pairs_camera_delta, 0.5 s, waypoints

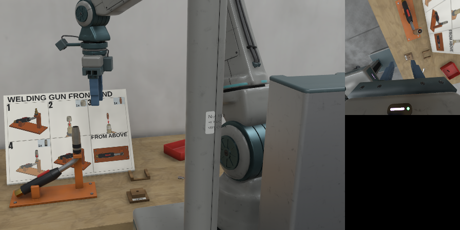R -205 -44 1038, -1 96 28, -1 -28 96, 46. Base. Camera 1373, 1 -96 -28

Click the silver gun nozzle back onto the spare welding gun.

done
